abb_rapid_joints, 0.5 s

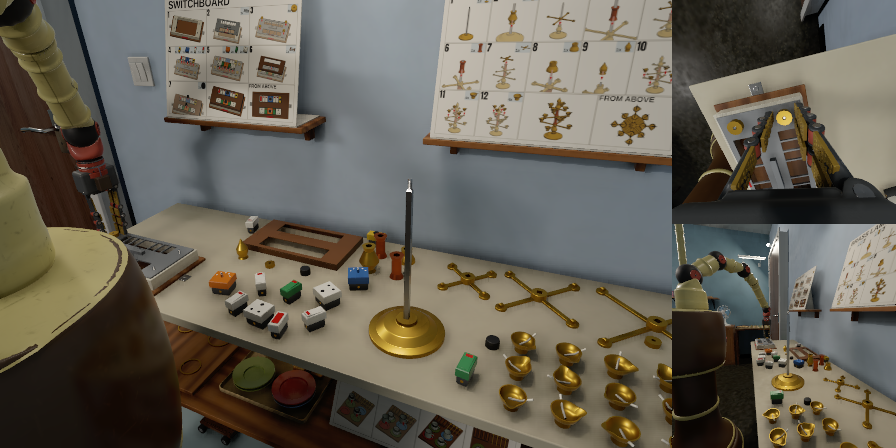R joints -35 53 27 62 0 38 146, 602 406 63, 0 -1 -100, 94 -35 0, 34. Torso joints 340. Base. Camera -256 -534 593, 85 28 -45, 29 -96 -5
MoveAbsJ [-35.4,52.9,27.2,61.6,-0.3,38.1,145.9], vmax, fine, tool0;
g_MoveTo 34.1;
Set_torso [339.9];
Set_base [0.0,0.0,0.0];

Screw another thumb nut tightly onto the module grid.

MoveAbsJ [-35.3,52.8,27.3,61.6,0.3,37.9,83.5], vmax, fine, tool0;
Set_base [0.1,0.1,0.0];
